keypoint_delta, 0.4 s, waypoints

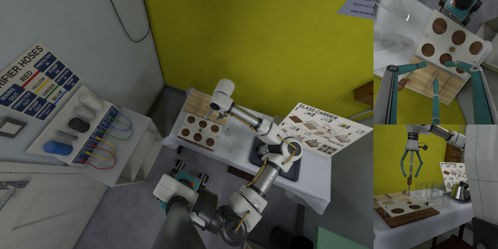R 169 796 366, 0 100 0, -91 0 42, 56, tips 0 -34 199, 30 17 199, -30 18 199. Base. Camera 994, 0 93 36, 100 0 0

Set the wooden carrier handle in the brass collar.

R598499577513499538490501464t500500500i500500500m500500500 B500500500
